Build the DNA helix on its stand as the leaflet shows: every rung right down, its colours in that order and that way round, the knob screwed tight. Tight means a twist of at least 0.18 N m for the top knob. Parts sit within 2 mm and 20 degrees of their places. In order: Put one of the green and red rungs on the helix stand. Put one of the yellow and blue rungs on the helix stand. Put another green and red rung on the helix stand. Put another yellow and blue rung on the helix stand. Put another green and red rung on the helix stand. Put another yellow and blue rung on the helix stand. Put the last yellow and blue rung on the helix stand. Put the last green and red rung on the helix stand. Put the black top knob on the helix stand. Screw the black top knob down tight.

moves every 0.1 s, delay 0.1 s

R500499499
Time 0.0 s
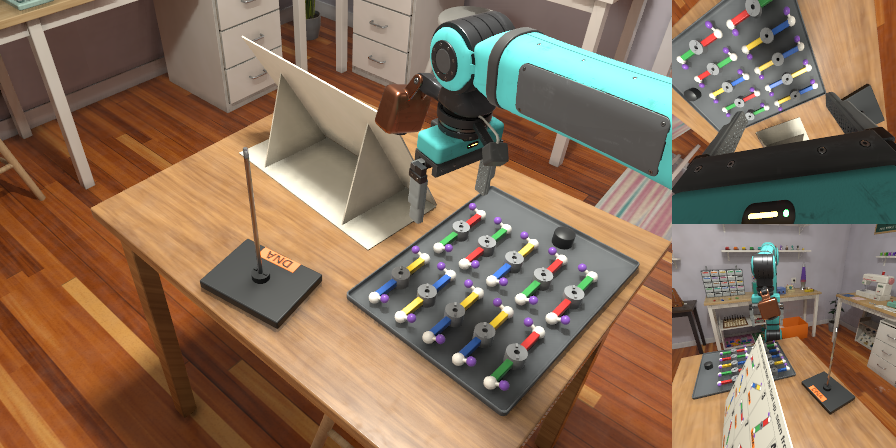C542 R541639415500600500414500448110

R503497502500499501500
R506495507501496502500
R511492515501493503500
R515489522502490504500
R520486530502487506500
R524483536503484508500
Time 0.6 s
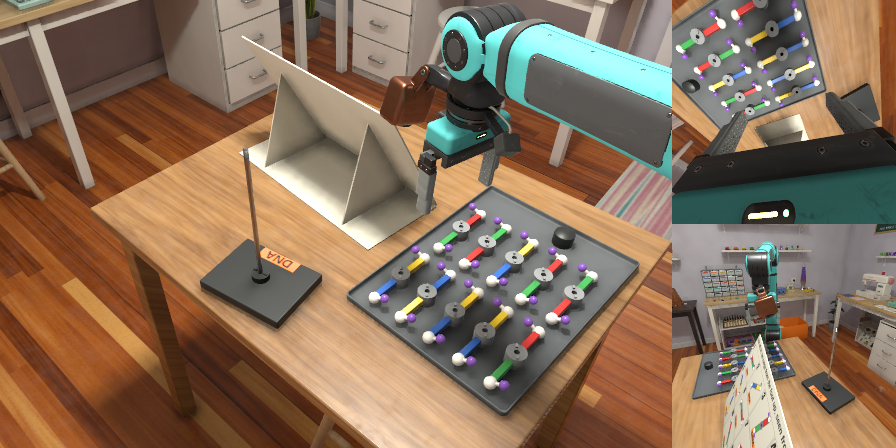C542 R544637419497600501418498443110

R525481542503481509500
R525481545504480509500
R522482547504480509500
R521483547504480509500
R518484548503480509500
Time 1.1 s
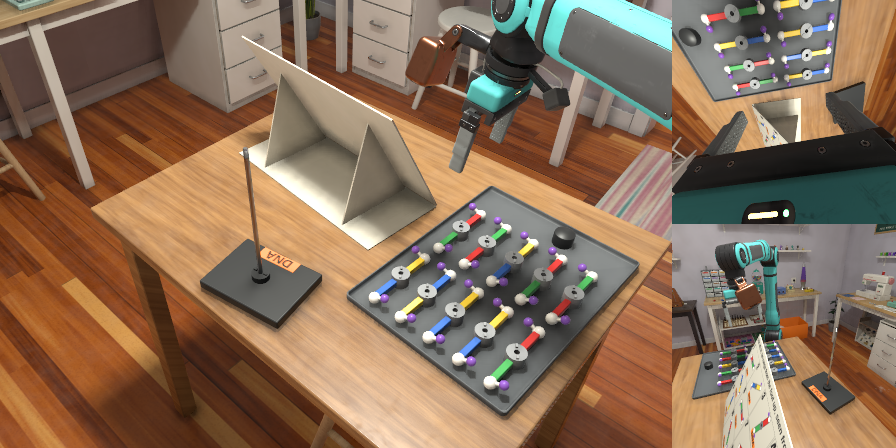C542 R553630435486599502435492425110

R517485549503480509500
R515486550503481509500
R513487550504481509500
R510488550504481509500
R507488550504480509500
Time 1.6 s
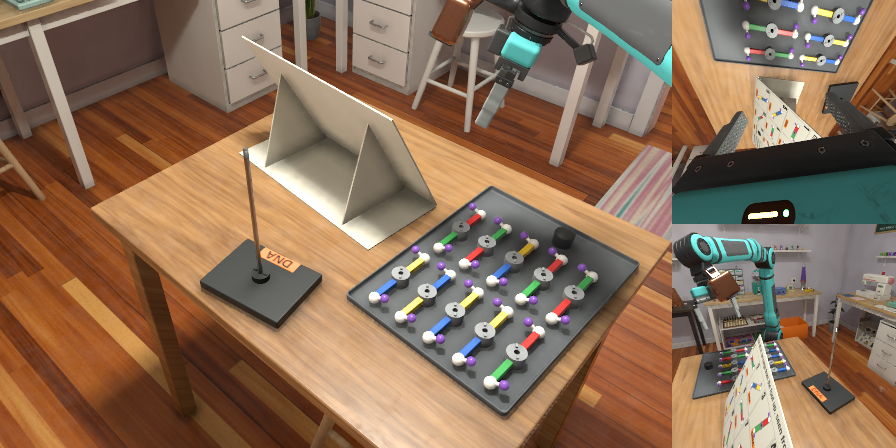C542 R561623458470595500464489407110

R505489552503480509500
R503490553503480509500
R501491554503480509500
R498492554503480509500
R496492555503480509500
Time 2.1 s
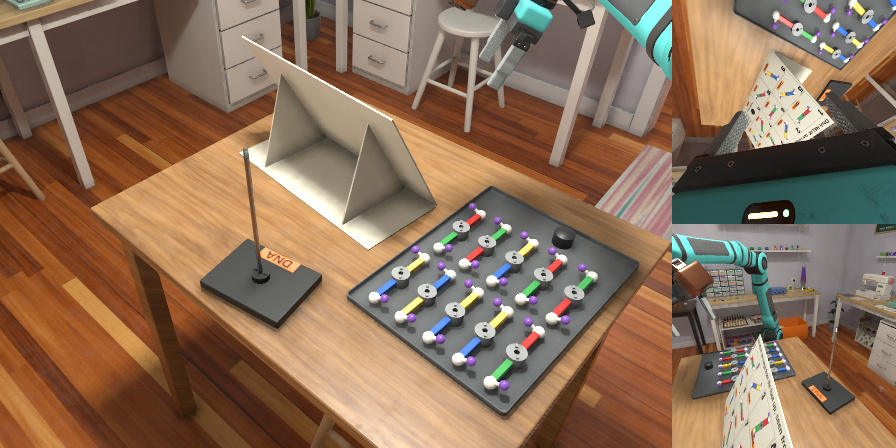C542 R564619481458591494495491401110

R495494556503481509500
R493496552503482509500
R492497546503484508500
R493497536502487507500
R494497527502490505500
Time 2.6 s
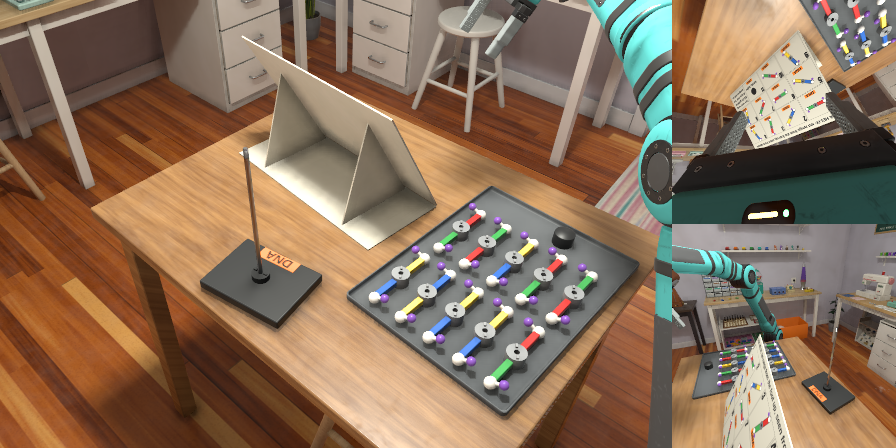C542 R563617505450585485523497403110

R496498517501494503500
hold
hold
hold
hold
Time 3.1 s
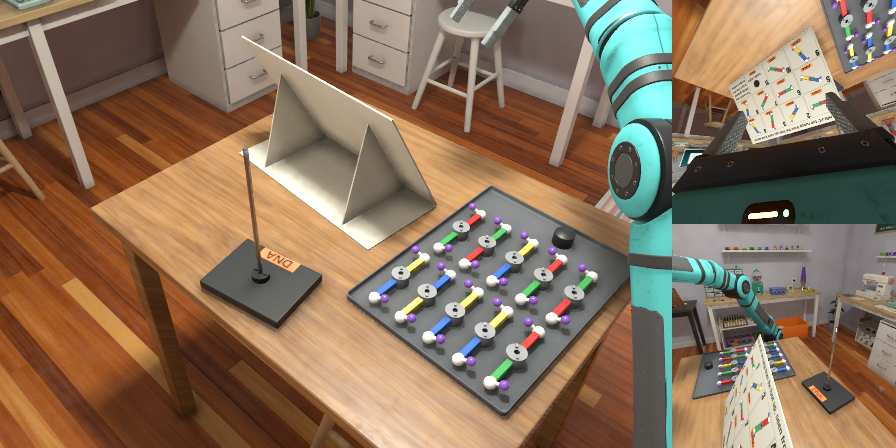C542 R561617513447583482532500405110

R499499499
hold
R499498499
R499497498
hold
hold
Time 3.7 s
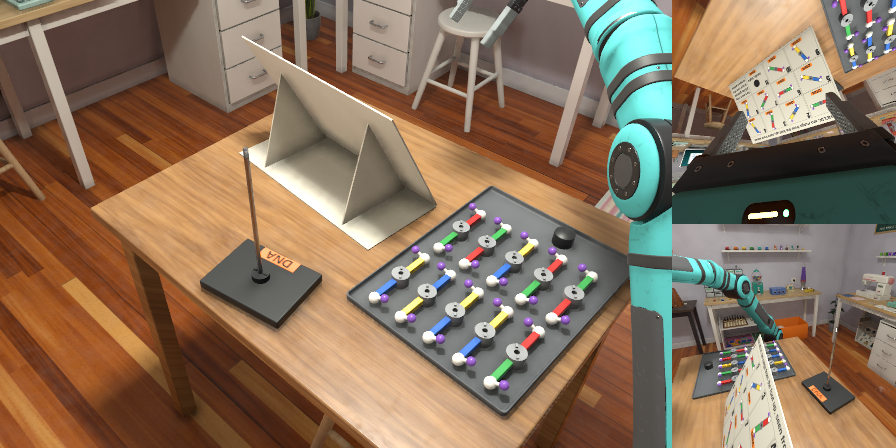C542 R561617513447583482532500405110

R499498498
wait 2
R501499495499502499500
R503501491498504499494
R505503486496508498500
R507506483495511497493
R509508479493515495500
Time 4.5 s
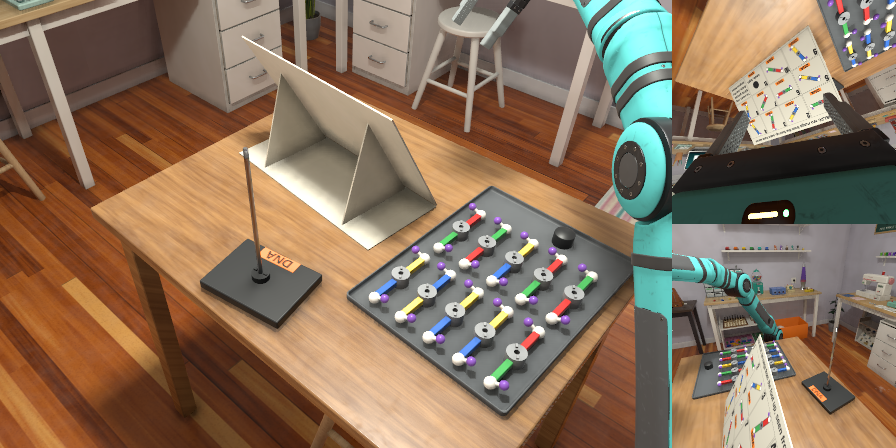C542 R561617511448583482530498405104

R510510476492517494494
R510511474491519494500
R509512474491520494494
R508512475490520494500
R508512476490520493494
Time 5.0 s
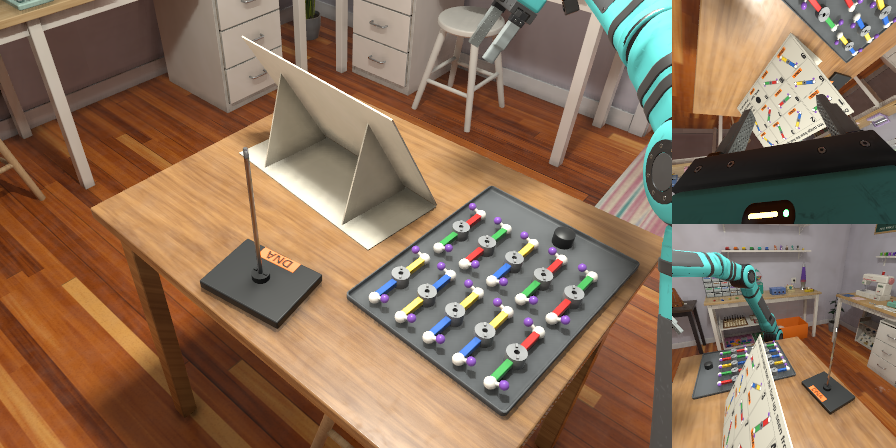C542 R566622501450585485503484401086

R507512477490519493500
R506512477491519493494
R505511477491519494500
R504512478491520494495
R503512479491520494500
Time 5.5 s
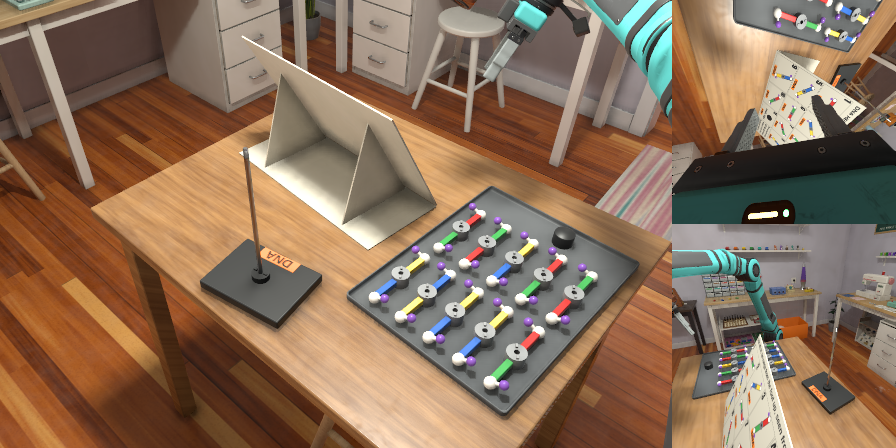C542 R568628492454587486472471408074

R502513480491520493494
R501513481491519493500
R501513482491519494494
R501514482490519494500
R501513482490519494494
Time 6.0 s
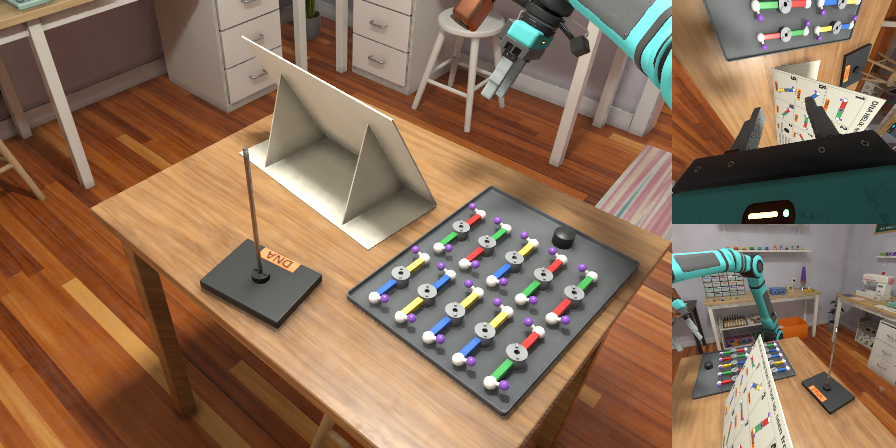C542 R569634484458590487445463426057

R500514483491520494500
R500514484491520494494
R499514484491520494500
R499514486490519493494
R498515486490519493500
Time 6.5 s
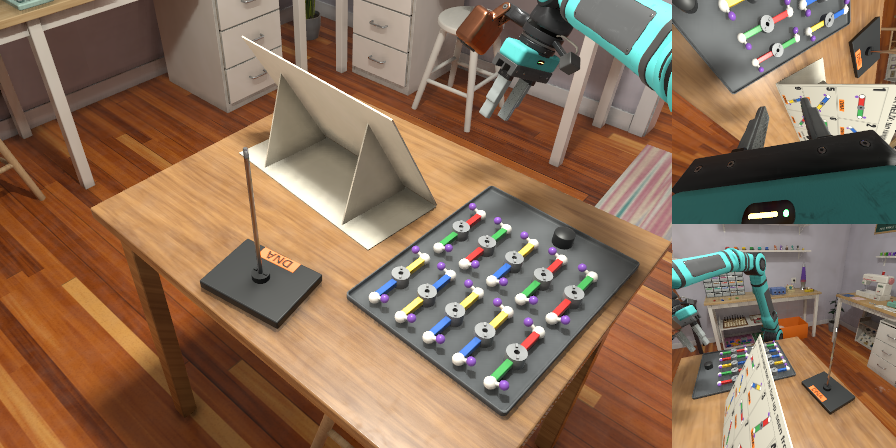C542 R569641477461591486423459451045

R497515487491519493494
R497515487491519494500
R497514488491519494497
R497515488491520494500
R497515489491520494500
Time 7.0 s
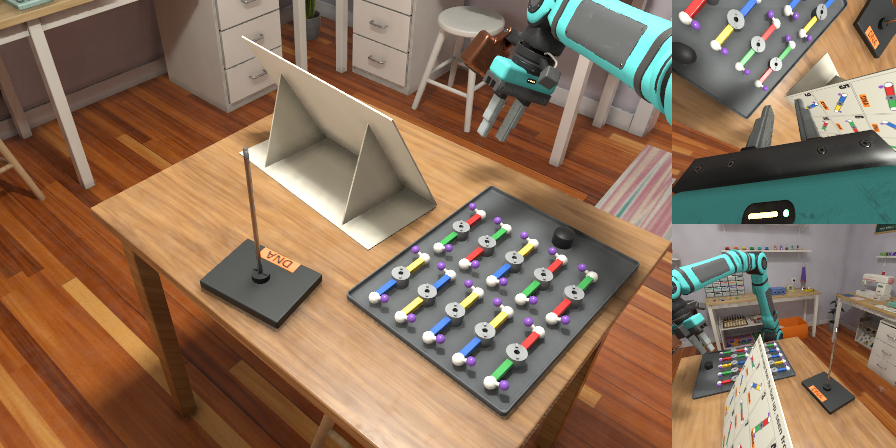C542 R568648472465592483409462482030

R497516489490520494500
R497517490490519494500
R496518491490519494500
R496518491491519493500
R496517492491519493500
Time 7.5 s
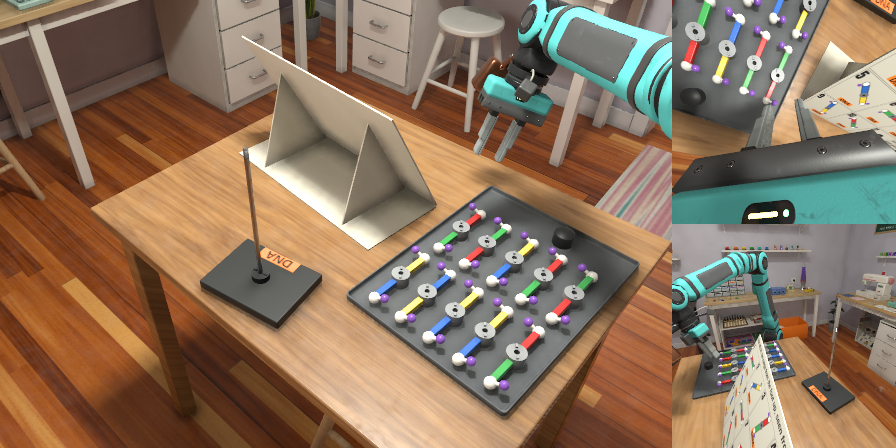C542 R567655468468592479406470515030

R496517492491519494500
R496517493491520494500
R497518493491520494500
R497518493490520494500
R497518494490519494500
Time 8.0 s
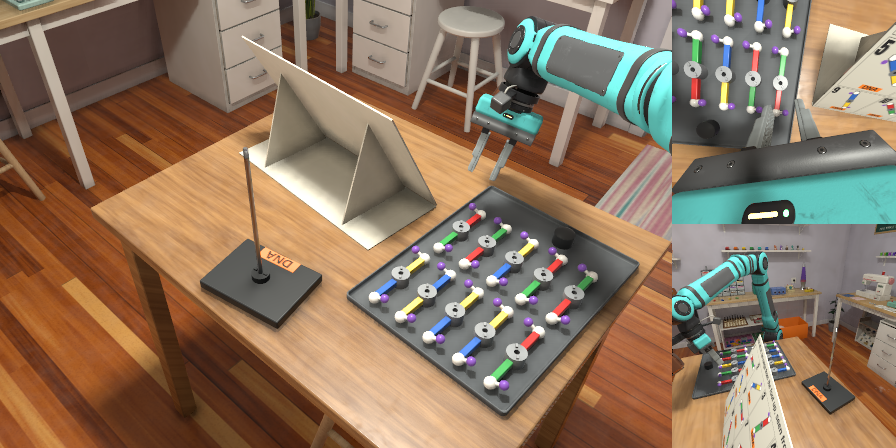C542 R565663465469592475412483545030

R497518495490519494500
R497520495491518494500
R497524495493514495500
R497527496496509497500
R497527497
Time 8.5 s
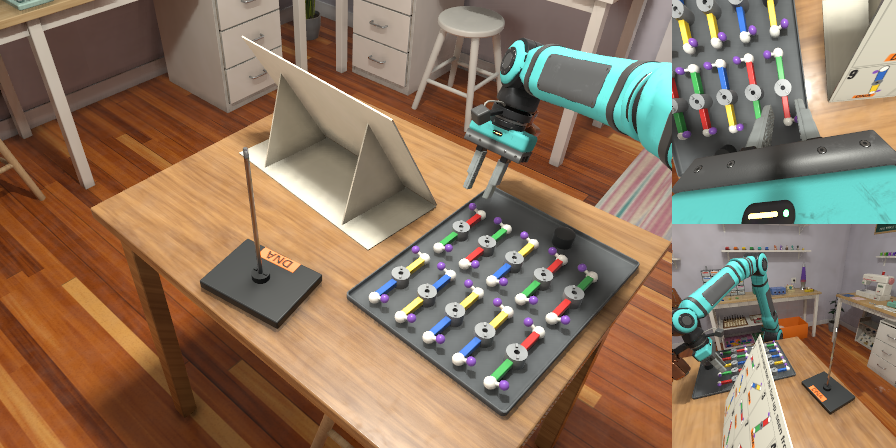C542 R564673463470591471427498569030

R498523498
R499514499500501500500
hold
hold
hold
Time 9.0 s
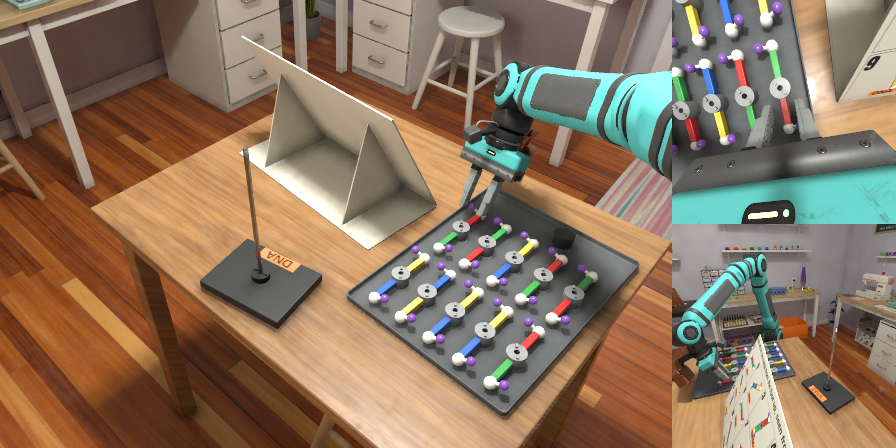C542 R563682463469590470430500572030

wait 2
R500502498
R500505498
R501510498
R501513499
R501516499
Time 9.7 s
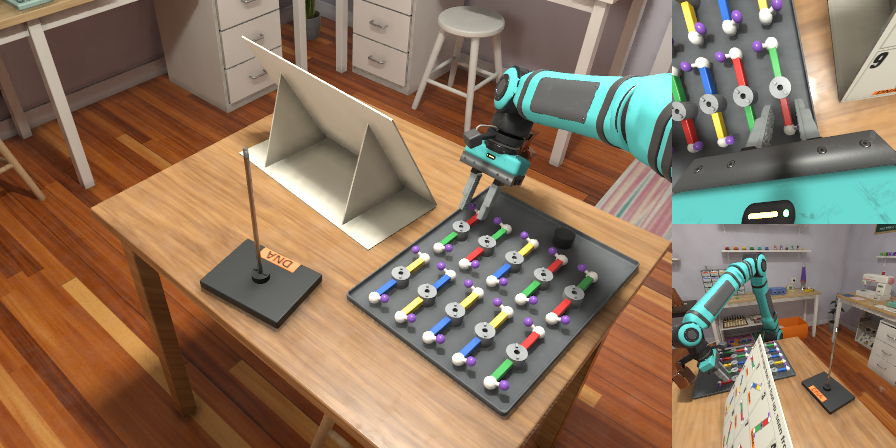C542 R564684463469590470430500572030

R501516499
R500514499
R500511499
hold
hold
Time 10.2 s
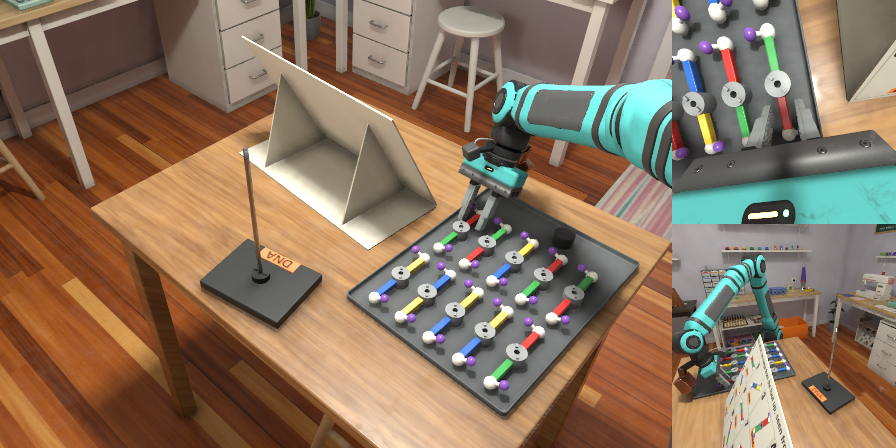C542 R564691463469590470430500572030

hold
R500498499500500500470
hold
hold
hold
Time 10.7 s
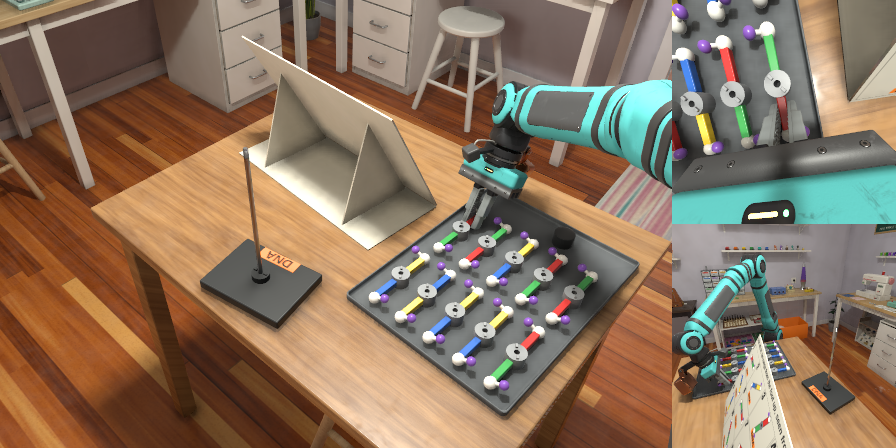C542 R564691463469590470430500572011

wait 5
R501498498
hold
hold
hold
hold
R499492499
R499484498
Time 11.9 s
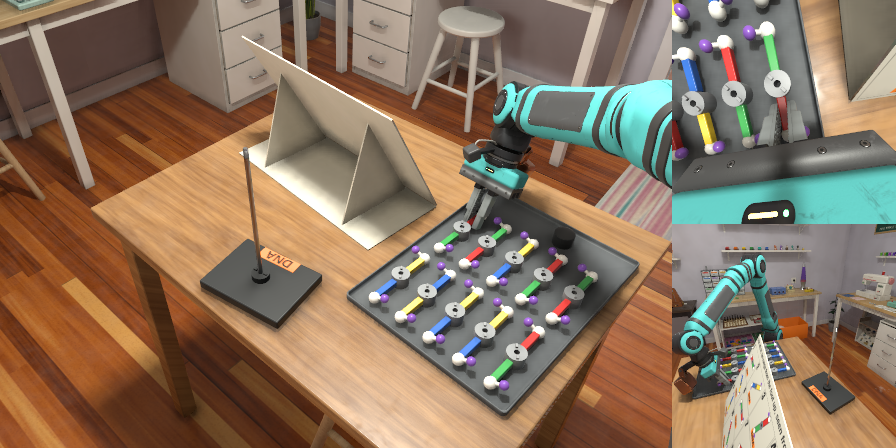C542 R564691462469590470430500572011

R500473497
R500464494
R500454491500501500500
R499445487500502500500
R497440483500505500500
